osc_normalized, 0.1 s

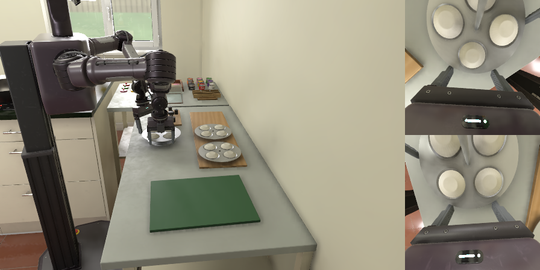R 392 -83 887, 5 17 -98, 97 -24 0, 91. L 365 85 887, 9 -15 -98, -85 -53 0, 90. Base. Camera 112 -1256 1474, 34 84 -42, 93 -37 1

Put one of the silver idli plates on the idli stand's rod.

[0.004, -0.017, 0.000, 0.000, 0.000, 0.000, -0.64, -0.003, 0.015, -0.002, 0.000, 0.000, 0.000, -0.62, 0.000, 0.000, 0.000]
